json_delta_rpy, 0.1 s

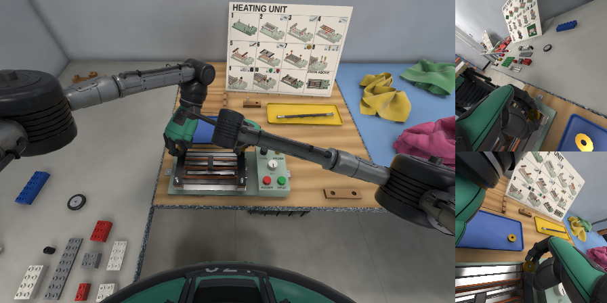R 459 -41 865, 0 1 -100, 85 -52 0, 18, tips 15 29 124, 24 62 125, 6 63 125, -10 43 56, -22 41 51. L 461 134 865, -1 -1 -100, 85 -53 0, 18, tips 16 -30 124, 23 -63 125, 6 -63 125, -10 -43 56, -22 -42 51. Base. Head 0 52. Camera 99 0 1362, 57 0 -82, 0 -100 0

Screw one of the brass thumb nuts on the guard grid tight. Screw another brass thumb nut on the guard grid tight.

{"right": {"grip": 0.03, "thumb": {"thumb_x": -0.7, "thumb_y": -4.5, "thumb_z": 1.4}, "index": {"index_x": 0.7, "index_y": 1.6, "index_z": 0.4}, "middle": {"middle_x": -0.1, "middle_y": 1.5, "middle_z": 0.5}}, "left": {"grip": 0.03, "thumb": {"thumb_x": -0.9, "thumb_y": 8.1, "thumb_z": 3.0}, "index": {"index_x": 0.9, "index_y": -3.6, "index_z": 1.1}, "middle": {"middle_x": -0.1, "middle_y": -2.7, "middle_z": 1.2}}}
